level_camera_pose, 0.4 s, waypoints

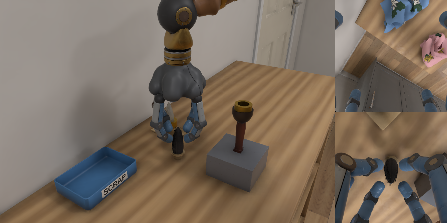R 18 381 625, 0 100 0, 70 0 -71, 45, tips 0 -32 178, 32 0 178, 0 33 178, -32 0 178. L -400 165 126, 0 100 0, 68 0 73, 195, tips 0 110 179, 110 0 179, 0 -110 179, -110 0 179. Camera 461, -1 46 89, 100 2 0
R504595406500600500570500429045t500500500i500500500m500500500r500500500 L400541282500600500568500573195t500500500i500500500m500500500r500500500

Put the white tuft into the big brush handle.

R502582420500600500574500433050t500497500i503500500m500502500r497500500
